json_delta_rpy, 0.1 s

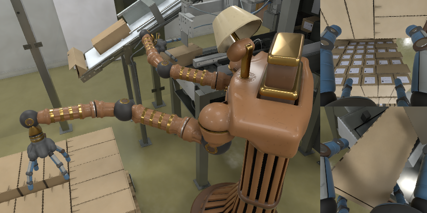R 718 -644 1078, -37 -53 -76, -82 57 0, 163, tips 0 -91 179, 146 0 157, 0 92 179, -143 0 160. L 790 573 1024, -17 17 -97, -4 -99 -16, 195, tips 0 110 179, 110 0 179, 0 -110 179, -110 0 179. Camera -127 1063 1968, 40 -71 -58, -89 -44 -9

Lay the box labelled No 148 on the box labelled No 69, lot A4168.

{"right": {"position": {"x": -1.4, "y": -2.2, "z": 0.1}, "grip": 0.80, "middle": {"middle_x": 0.0, "middle_y": -1.7, "middle_z": -0.1}}, "left": {"position": {"x": -0.2, "y": -0.2, "z": 0.3}}}
